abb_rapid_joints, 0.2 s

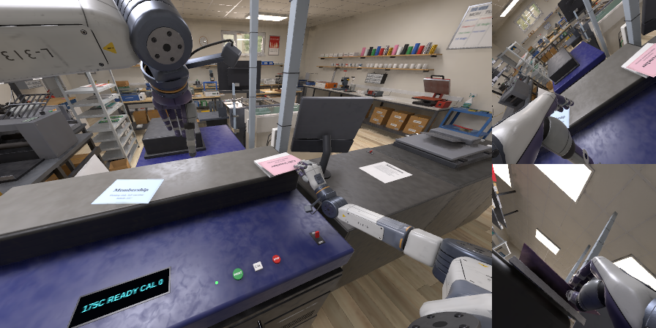R joints 20 66 -38 84 -107 -42 168, 649 -470 32, 98 2 -22, 21 13 97, 0, tips 15 39 124, 21 52 126, 4 50 124, -12 48 122, -28 49 109. L joints 132 14 -95 89 -85 86 -105, 520 -30 287, 0 0 -100, -100 0 0, 96, tips 15 12 123, 21 -106 124, 4 -106 125, -13 -107 122, -28 -104 102. Torso joints 922. Base. Head -20 32. Camera 134 -31 446, 80 -29 -53, -34 -94 0
T_ROB_R: MoveAbsJ [20.1,66.2,-38.2,83.7,-107.3,-41.8,168.2], vmax, fine, tool0;
T_ROB_R: g_MoveTo 0.0;
T_ROB_R: Set_thumb [15.2,39.4,124.0];
T_ROB_R: Set_index [20.5,52.0,125.8];
T_ROB_R: Set_middle [3.9,50.0,124.3];
T_ROB_R: Set_ring [-12.0,48.2,121.6];
T_ROB_R: Set_little [-27.5,49.2,109.3];
T_ROB_L: MoveAbsJ [132.0,14.0,-95.4,89.0,-85.1,85.9,-105.3], vmax, fine, tool0;
T_ROB_L: g_MoveTo 96.0;
T_ROB_L: Set_thumb [15.0,12.0,123.1];
T_ROB_L: Set_index [21.1,-105.6,124.2];
T_ROB_L: Set_middle [4.0,-106.2,125.3];
T_ROB_L: Set_ring [-12.6,-106.9,121.5];
T_ROB_L: Set_little [-28.2,-104.4,102.2];
Set_torso [921.6];
Set_base [0.0,0.0,0.0];
Set_head [-20.0,31.9];

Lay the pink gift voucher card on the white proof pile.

T_ROB_R: MoveAbsJ [20.0,65.8,-38.7,83.1,-107.8,-42.0,168.3], vmax, fine, tool0;
T_ROB_R: Set_thumb [15.2,51.9,119.4];
T_ROB_R: Set_index [20.3,44.3,122.4];
T_ROB_R: Set_middle [4.2,45.7,122.2];
T_ROB_R: Set_ring [-11.7,46.8,121.0];
T_ROB_R: Set_little [-27.5,49.1,109.4];
Set_head [-20.2,31.9];
